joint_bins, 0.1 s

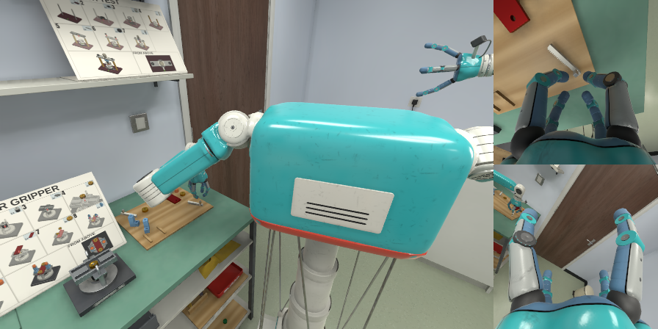R joints 43 56 20 120 -64 74 -90, 364 -235 620, 31 94 -14, 94 -33 -8, 126, tips 0 -73 123, 72 0 123, 0 72 123, -72 0 123. L joints -28 49 20 117 -126 94 1, 199 542 79, 0 1 -100, 100 2 0, 34, tips 0 24 123, 23 0 123, 0 -24 124, -23 0 123. Torso joints 588. Base. Camera -559 65 668, 85 28 -45, 31 -95 1

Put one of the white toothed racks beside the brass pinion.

128 128 128 128 128 128 128 255 128 128 128 128 128 128 128 128 128 128 128 128 128 128 128 128 128 128 128 69 128 128 128 128 128 128 128 128 128 128 128 128 128 128 128 128
